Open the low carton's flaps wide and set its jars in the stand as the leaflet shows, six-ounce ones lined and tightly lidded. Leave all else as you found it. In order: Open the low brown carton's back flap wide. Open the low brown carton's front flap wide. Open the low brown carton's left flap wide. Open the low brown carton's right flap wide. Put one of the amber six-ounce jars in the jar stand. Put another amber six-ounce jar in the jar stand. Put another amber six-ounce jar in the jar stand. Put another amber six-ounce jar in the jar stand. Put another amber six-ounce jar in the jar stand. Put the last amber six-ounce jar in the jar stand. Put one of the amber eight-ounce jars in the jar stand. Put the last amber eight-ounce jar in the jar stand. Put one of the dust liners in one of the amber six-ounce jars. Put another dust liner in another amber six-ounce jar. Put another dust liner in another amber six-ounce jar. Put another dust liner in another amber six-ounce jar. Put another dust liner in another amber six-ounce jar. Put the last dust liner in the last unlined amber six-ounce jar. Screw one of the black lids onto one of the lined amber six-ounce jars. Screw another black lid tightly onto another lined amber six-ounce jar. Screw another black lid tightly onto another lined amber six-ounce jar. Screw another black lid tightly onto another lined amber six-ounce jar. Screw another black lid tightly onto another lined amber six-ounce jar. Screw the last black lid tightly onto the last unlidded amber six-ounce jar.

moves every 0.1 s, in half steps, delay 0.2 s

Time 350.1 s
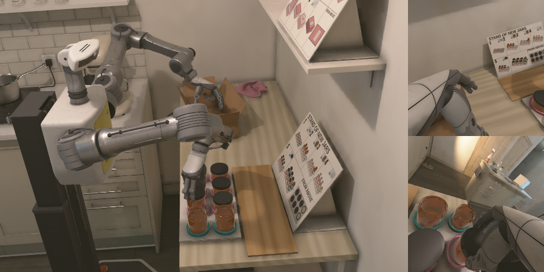C530 R480745576499600499449499414065t512512634i526592636m507595636r489547560e482649532 L493715689504594466401500488093t510504633i526394636m507394635r489456571e394648749

R502526496t503538491
R500524500498500500500t503538491
R498524498t503538491
R498518498t503538491
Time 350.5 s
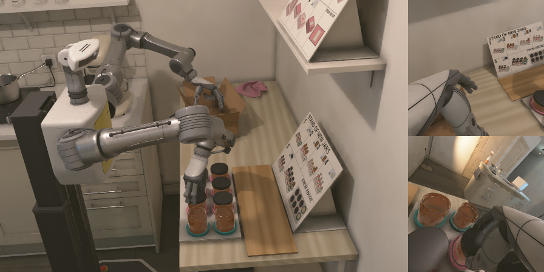C530 R481751576497600496449495414065t512512634i526592636m507595636r489547560e484653535 L493715689504594466401500488093t510504633i526394636m507394635r489456571e394648749

R498510498t503538491
R498502498t503538491
Rt503538491
Rt503538491
Rt501521497i498490499m500488498
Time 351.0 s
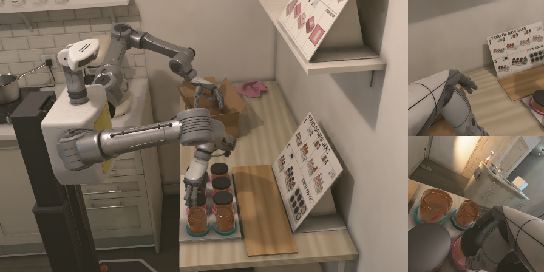C530 R481753576497600496449495414065t512513634i526592636m507596636r489547560e484655535 L493715689504594466401500488093t510504633i526394636m507394635r489456571e394648750

Rt500502500i500499500m500499500
Rt500499500i500501500m500501500
hold
Rt500499500i500501500
Rm500501500
Rt499497500i500504500m500504500
